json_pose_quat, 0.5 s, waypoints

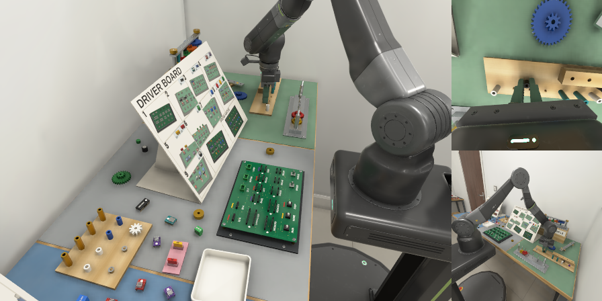R 416 -429 822, 0 0 -100, 18 -98 0, 11. Camera 305 602 1372, 20 -76 -62, -97 -26 1
{"arm": {"position": [0.416, -0.429, 0.822], "rotation": [0.001, -0.996, -0.090, 0.000], "gripper": 0.011}}

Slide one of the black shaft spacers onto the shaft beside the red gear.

{"arm": {"position": [0.407, -0.423, 0.905], "rotation": [0.001, -0.998, -0.068, -0.001], "gripper": 0.000}}
